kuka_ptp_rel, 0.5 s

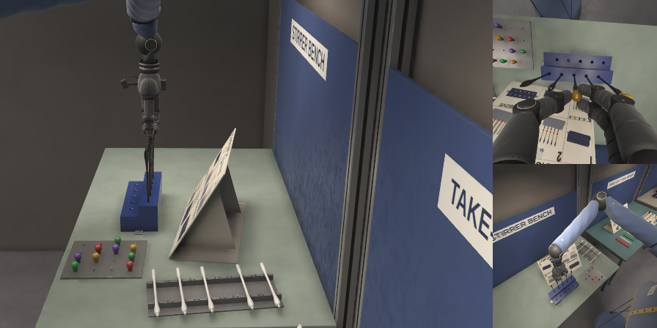R joints 105 15 -113 104 -68 10 104, 710 35 286, 0 0 -100, 29 96 0, 8, tips 0 -16 176, 15 14 178, -15 14 178. Torso joints 912. Base. Camera 268 -1819 866, 36 87 -34, 93 -37 3

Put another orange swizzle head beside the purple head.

PTP_REL {A1 -0.10, A2 0.65, A3 -0.07, A4 0.69, A5 0.01, A6 -0.38, A7 -0.01}
GRIP(7.0)
SET_thumb({thumb_x 0.0, thumb_y -6.6, thumb_z 1.6})
SET_index({index_x 0.0, index_y 4.4, index_z 1.0})
SET_middle({middle_x 0.0, middle_y 4.9, middle_z 1.1})
